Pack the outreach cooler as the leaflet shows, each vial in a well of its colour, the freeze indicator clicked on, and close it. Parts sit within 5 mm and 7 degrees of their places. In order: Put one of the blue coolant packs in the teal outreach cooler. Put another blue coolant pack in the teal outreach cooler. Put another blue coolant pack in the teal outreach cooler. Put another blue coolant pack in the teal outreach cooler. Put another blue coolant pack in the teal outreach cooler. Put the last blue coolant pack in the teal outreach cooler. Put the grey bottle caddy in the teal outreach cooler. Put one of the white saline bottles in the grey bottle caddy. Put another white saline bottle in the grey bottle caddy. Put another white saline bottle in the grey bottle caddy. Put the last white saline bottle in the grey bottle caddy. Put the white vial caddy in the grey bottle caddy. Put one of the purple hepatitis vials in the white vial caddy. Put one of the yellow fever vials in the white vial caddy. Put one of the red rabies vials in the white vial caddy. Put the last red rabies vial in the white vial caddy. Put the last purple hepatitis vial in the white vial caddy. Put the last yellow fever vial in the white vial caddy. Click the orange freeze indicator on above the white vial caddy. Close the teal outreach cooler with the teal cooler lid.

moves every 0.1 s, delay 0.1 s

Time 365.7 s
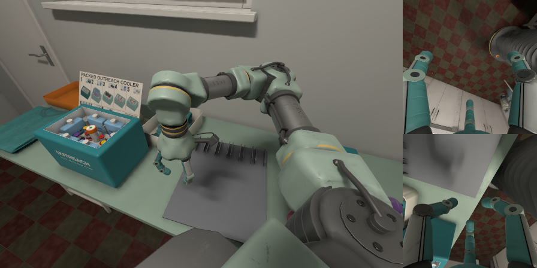C541 R485603327500600500454500411052t500465646i529517646m470517646e545552357 L345549236500600500579500561142t500582647i571459647m429459647e386496178 E462541

R568510523
R568510523500498500500
R568510524
R568510524
R568510524500499499500
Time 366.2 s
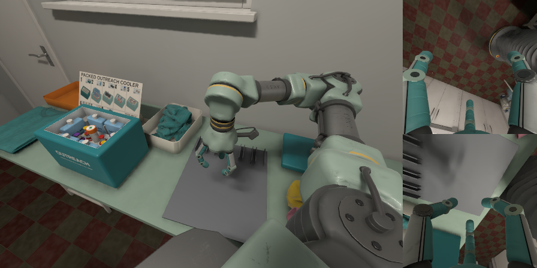C541 R516608338499600500455499411052t500465646i529517646m470517646e586555343 L345549236500600500579500561142t500582647i571459647m429459647e386496178 E462541

R567510524
R567509524501499499500
R568510523501498499500
R568510523
R568510523
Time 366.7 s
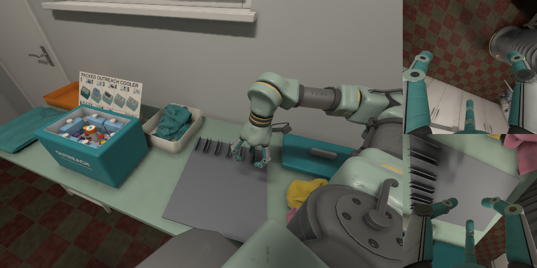C541 R543612348500600500457500410052t500465646i529517646m470517646e609556322 L345549236500600500579500561142t500582647i571459647m429459647e385496178 E462541

R567509523500499500500e530501459
R567509523
R567509524501498500500
R567510524
R567510524501498499500e512498477
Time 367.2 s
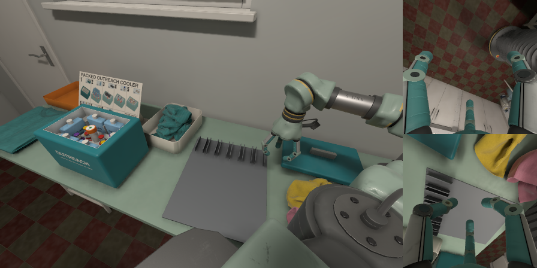C541 R568616357499600499458499409052t500465646i529517646m470517646e618555309 L345549236500600500579500561142t500582647i571459647m429459647e385496178 E462541

R567510523e507500485
R567509523
R567509523500499500500
R568509523500498500500
R567509523
